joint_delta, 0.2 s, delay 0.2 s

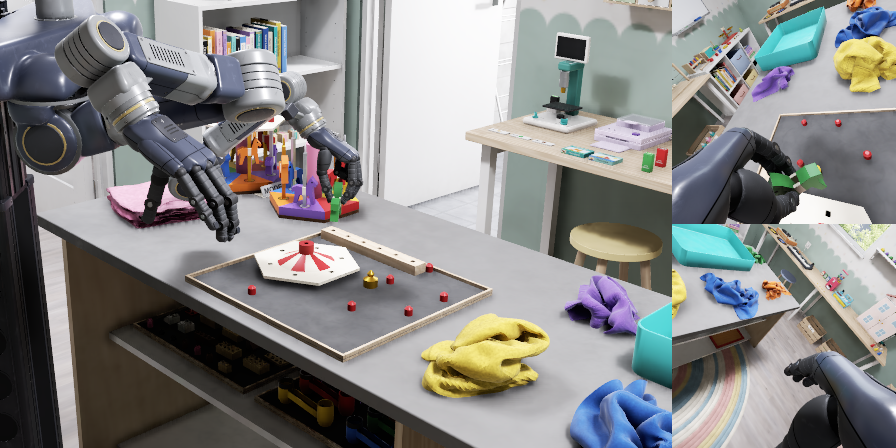R joints 3 106 62 109 -76 -112 -86, 297 -470 386, 1 0 -100, 94 -34 1, 96, tips 15 -12 123, 21 106 124, 4 106 125, -13 107 122, -28 104 102. L joints 55 39 -50 108 43 -91 11, 470 231 182, -2 -19 -98, -99 14 -1, 11, tips 15 -34 124, 24 -61 125, 6 -60 126, -10 -43 56, -22 -41 51. Torso joints 576. Base. Camera 502 -1612 816, -2 94 -35, 100 3 2

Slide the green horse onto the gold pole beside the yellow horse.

Rt500500500 L582530558500490455534489t502483494i499507498m500509496r500501500l500500501 B500500500
